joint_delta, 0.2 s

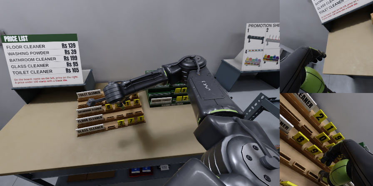R joints 95 43 -105 115 49 -94 93, 494 -227 121, -2 -23 -97, 92 -39 7, 17, tips 15 31 124, 24 62 126, 6 63 126, -10 40 66, -21 39 59. L joints 96 63 -60 115 79 -98 48, 450 276 334, 0 0 -100, -100 0 0, 96, tips 15 12 123, 21 -106 124, 4 -106 125, -13 -107 122, -28 -104 102. Torso joints 412. Base. Head -36 40. Camera 92 -49 571, 62 -45 -64, -59 -81 0

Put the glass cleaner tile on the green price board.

R475379517442514476548499t500500500i500500500m500499500r500500500l500500500 L503499501498502497499500 T498 B500500500
